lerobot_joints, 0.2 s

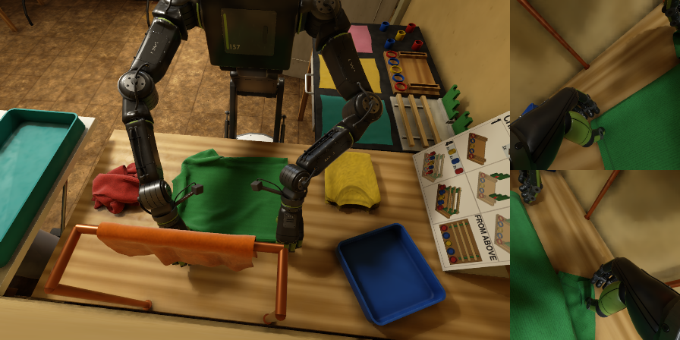R joints 78 15 -102 38 102 -35 -13, 690 -118 29, 0 0 -100, 85 53 0, 27, tips 15 26 124, 21 68 125, 4 68 125, -13 69 121, -27 71 110. L joints 63 29 -77 74 38 -58 54, 630 152 23, 0 0 -100, -100 0 0, 28, tips 15 -26 124, 21 -68 125, 4 -69 125, -13 -69 122, -28 -71 109. Torso joints 430. Base. Camera 867 92 812, -51 -5 -86, -10 100 0
{"right_j1.pos": 77.7, "right_j2.pos": 14.7, "right_j3.pos": -101.9, "right_j4.pos": 38.3, "right_j5.pos": 102.5, "right_j6.pos": -34.9, "right_j7.pos": -13.0, "right_grip.pos": 28, "right_thumb_x.pos": 15.3, "right_thumb_y.pos": 25.8, "right_thumb_z.pos": 124.4, "right_index_x.pos": 20.8, "right_index_y.pos": 67.9, "right_index_z.pos": 125.0, "right_middle_x.pos": 4.0, "right_middle_y.pos": 68.2, "right_middle_z.pos": 125.2, "right_ring_x.pos": -12.6, "right_ring_y.pos": 68.6, "right_ring_z.pos": 121.3, "right_little_x.pos": -27.4, "right_little_y.pos": 71.0, "right_little_z.pos": 109.6, "left_j1.pos": 63.4, "left_j2.pos": 28.7, "left_j3.pos": -77.3, "left_j4.pos": 73.6, "left_j5.pos": 38.2, "left_j6.pos": -57.8, "left_j7.pos": 54.2, "left_grip.pos": 29, "left_thumb_x.pos": 15.1, "left_thumb_y.pos": -25.8, "left_thumb_z.pos": 124.4, "left_index_x.pos": 21.1, "left_index_y.pos": -68.3, "left_index_z.pos": 125.2, "left_middle_x.pos": 4.0, "left_middle_y.pos": -68.8, "left_middle_z.pos": 124.9, "left_ring_x.pos": -12.7, "left_ring_y.pos": -68.7, "left_ring_z.pos": 121.5, "left_little_x.pos": -27.8, "left_little_y.pos": -70.9, "left_little_z.pos": 109.3, "t1.pos": 430.2, "forward.pos": 0.0, "left.pos": 0.0, "turn_left.pos": 0.0}

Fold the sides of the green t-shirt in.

{"right_j1.pos": 77.2, "right_j2.pos": 14.5, "right_j3.pos": -101.6, "right_j4.pos": 37.7, "right_j5.pos": 102.5, "right_j6.pos": -34.7, "right_j7.pos": -13.5, "right_grip.pos": 28, "right_thumb_x.pos": 15.4, "right_thumb_y.pos": 25.5, "right_thumb_z.pos": 124.4, "right_index_x.pos": 20.8, "right_index_y.pos": 67.9, "right_index_z.pos": 125.0, "right_middle_x.pos": 4.0, "right_middle_y.pos": 68.4, "right_middle_z.pos": 125.4, "right_ring_x.pos": -12.2, "right_ring_y.pos": 69.1, "right_ring_z.pos": 121.7, "right_little_x.pos": -27.4, "right_little_y.pos": 71.3, "right_little_z.pos": 109.3, "left_j1.pos": 63.0, "left_j2.pos": 28.5, "left_j3.pos": -77.3, "left_j4.pos": 73.2, "left_j5.pos": 37.9, "left_j6.pos": -57.3, "left_j7.pos": 54.2, "left_grip.pos": 30, "left_thumb_x.pos": 15.2, "left_thumb_y.pos": -25.5, "left_thumb_z.pos": 124.5, "left_index_x.pos": 21.1, "left_index_y.pos": -68.8, "left_index_z.pos": 125.2, "left_middle_x.pos": 3.9, "left_middle_y.pos": -68.7, "left_middle_z.pos": 125.0, "left_ring_x.pos": -12.7, "left_ring_y.pos": -68.7, "left_ring_z.pos": 121.5, "left_little_x.pos": -27.7, "left_little_y.pos": -70.7, "left_little_z.pos": 109.3, "t1.pos": 430.2, "forward.pos": 0.0, "left.pos": 0.0, "turn_left.pos": 0.0}
